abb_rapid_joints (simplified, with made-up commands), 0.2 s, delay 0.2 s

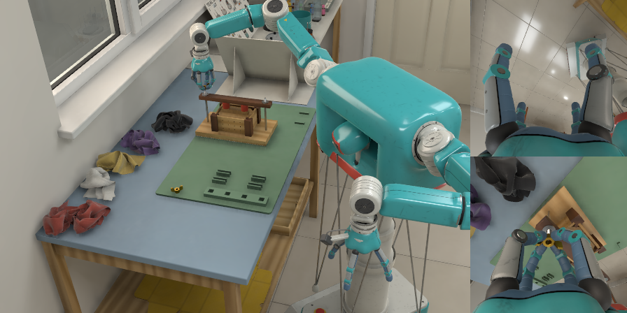R joints 33 116 -50 83 117 -77 -152, 308 -685 197, 0 0 -100, -70 72 0, 13, tips 0 -14 121, 14 0 122, 0 13 121, -13 0 121. L joints 66 92 -52 117 -77 92 -18, 384 397 216, 0 0 -100, 51 -86 0, 126, tips 0 73 123, 73 0 123, 0 -73 123, -73 0 123. Torso joints 404. Base. Camera 1036 1161 1224, -34 -75 -57, -89 45 -6
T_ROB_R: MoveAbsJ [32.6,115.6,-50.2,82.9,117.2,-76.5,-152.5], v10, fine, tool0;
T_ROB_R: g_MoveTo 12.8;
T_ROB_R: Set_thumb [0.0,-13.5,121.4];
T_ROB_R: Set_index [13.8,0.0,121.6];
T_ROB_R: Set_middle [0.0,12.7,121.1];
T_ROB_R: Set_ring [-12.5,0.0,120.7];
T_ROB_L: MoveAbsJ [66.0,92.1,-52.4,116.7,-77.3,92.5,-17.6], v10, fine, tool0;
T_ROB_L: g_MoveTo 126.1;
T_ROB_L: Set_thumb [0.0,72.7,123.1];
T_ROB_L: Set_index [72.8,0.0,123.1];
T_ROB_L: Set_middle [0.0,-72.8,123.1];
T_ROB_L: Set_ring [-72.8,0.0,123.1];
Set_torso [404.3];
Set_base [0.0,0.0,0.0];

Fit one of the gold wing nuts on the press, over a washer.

T_ROB_R: MoveAbsJ [32.5,115.5,-50.4,83.2,117.2,-76.1,-152.3], v10, fine, tool0;
T_ROB_R: g_MoveTo 0.0;
T_ROB_R: Set_thumb [0.0,-6.4,117.4];
T_ROB_R: Set_index [8.6,0.0,119.4];
T_ROB_R: Set_middle [0.0,3.5,116.3];
T_ROB_R: Set_ring [-2.6,0.0,115.7];
Set_base [0.1,0.0,0.0];
